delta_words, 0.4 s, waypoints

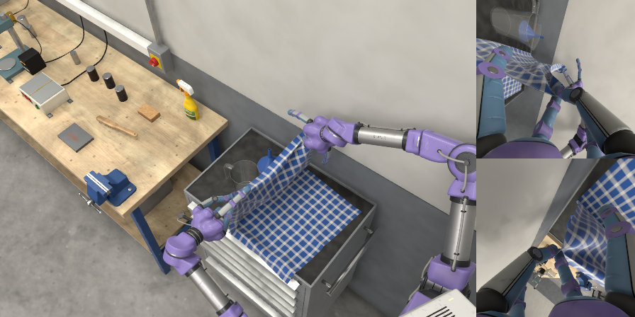R 166 1346 1070, -28 78 56, -80 13 -58, 0, tips 0 -8 181, 115 0 177, -1 9 183, -115 0 177. L -122 1339 797, 60 20 77, -62 -49 61, 0, tips 0 10 181, 115 0 177, -8 -2 180, -116 0 177. Camera 1640, -6 81 59, 100 7 0

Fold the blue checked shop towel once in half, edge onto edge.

R right 21 down 31 near 44 tipnear 7 tipright 5t500517490i501500499m500473485r500500500 L right 25 down 31 near 33 tipaway 8 cw 8 tipleft 5 open 1t500481489i500500500m508520488r500500500
